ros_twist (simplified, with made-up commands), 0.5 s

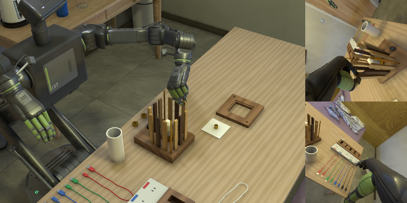R 368 -326 306, 0 0 -100, 100 0 0, 96, tips 15 -12 123, 21 106 124, 4 106 125, -13 107 122, -28 104 102. L 597 144 197, 43 -1 -90, 2 100 0, 0, tips 16 -38 123, 16 -56 124, 6 -45 63, -10 -42 56, -22 -42 51. Base. Camera 1195 -808 1128, -47 61 -64, 80 59 -3

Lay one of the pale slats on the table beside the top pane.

right_twist: {linear: {x: 0.000, y: 0.000, z: 0.000}, angular: {x: 0.00, y: 0.00, z: 0.00}}
right_gripper: {position: 0.096}
right_thumb: {thumb_x: 0.000, thumb_y: 0.000, thumb_z: 0.000}
right_index: {index_x: 0.000, index_y: 0.000, index_z: 0.000}
right_middle: {middle_x: 0.000, middle_y: 0.000, middle_z: 0.000}
right_ring: {ring_x: 0.000, ring_y: 0.000, ring_z: 0.000}
right_little: {little_x: 0.000, little_y: 0.000, little_z: 0.000}
left_twist: {linear: {x: -0.001, y: 0.000, z: 0.019}, angular: {x: 0.00, y: 0.00, z: 0.00}}
left_gripper: {position: 0.000}
left_thumb: {thumb_x: 0.000, thumb_y: 0.000, thumb_z: 0.000}
left_index: {index_x: 0.000, index_y: 0.000, index_z: 0.000}
left_middle: {middle_x: 0.000, middle_y: 0.000, middle_z: 0.000}
left_ring: {ring_x: 0.000, ring_y: 0.000, ring_z: 0.000}
left_little: {little_x: 0.000, little_y: 0.000, little_z: 0.000}
cmd_vel: {linear: {x: 0.000, y: 0.000}, angular: {z: 0.000}}
